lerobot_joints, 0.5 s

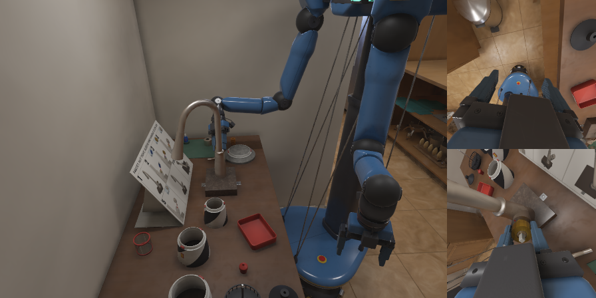R joints 14 9 89 45 -94 -45, 524 -167 144, 20 68 -71, 63 -64 -44, 39. L joints 50 8 102 0 -110 1, 331 520 146, 0 0 -100, 78 -62 0, 94. Torso joints 727. Base. Camera 804 867 780, -24 -82 -51, -95 30 -4
{"right_j1.pos": 14.4, "right_j2.pos": 8.8, "right_j3.pos": 88.5, "right_j4.pos": 45.1, "right_j5.pos": -93.8, "right_j6.pos": -45.0, "right_grip.pos": 41, "left_j1.pos": 50.4, "left_j2.pos": 7.5, "left_j3.pos": 102.4, "left_j4.pos": -0.1, "left_j5.pos": -110.1, "left_j6.pos": 1.1, "left_grip.pos": 100, "t1.pos": 726.8, "forward.pos": 0.0, "left.pos": 0.0, "turn_left.pos": 0.0}

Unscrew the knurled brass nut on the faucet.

{"right_j1.pos": 14.6, "right_j2.pos": 8.8, "right_j3.pos": 89.0, "right_j4.pos": 45.1, "right_j5.pos": -94.2, "right_j6.pos": -99.9, "right_grip.pos": 31, "left_j1.pos": 50.5, "left_j2.pos": 7.5, "left_j3.pos": 102.5, "left_j4.pos": -0.1, "left_j5.pos": -110.0, "left_j6.pos": 1.0, "left_grip.pos": 100, "t1.pos": 727.1, "forward.pos": 0.0, "left.pos": 0.1, "turn_left.pos": 0.0}
